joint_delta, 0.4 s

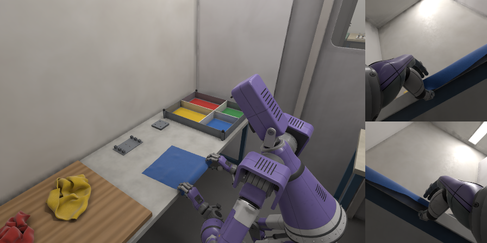R joints 45 44 -71 116 -89 -65 113, 464 -82 793, 92 17 -36, 36 6 93, 41, tips 15 18 124, 21 74 126, 4 75 125, -13 75 122. L joints 38 57 -63 117 -91 -66 125, 462 182 795, 92 -11 -36, -36 4 -93, 48, tips 15 -14 125, 21 -77 126, 4 -78 125, -13 -77 122. Torso joints 328. Base. Camera -66 855 1760, 52 -67 -52, -80 -60 -2

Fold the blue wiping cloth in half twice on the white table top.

R495509504529508500479473t500515500i500488500m499485500r500487499 L493514504527507497485465t500482500i500520500m500520500r500519500
